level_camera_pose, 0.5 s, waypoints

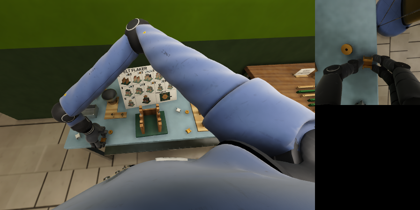R -363 772 226, 1 100 0, -6 0 -100, 21, tips 0 -22 176, 15 21 178, -15 21 178. Base. Camera 781, 0 84 54, 100 0 0
R409693307501600500494500400021t500500500i500500500m500500500 B500500500

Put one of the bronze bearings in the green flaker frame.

R423654319500600500443500418006t500509497i500493498m500492498
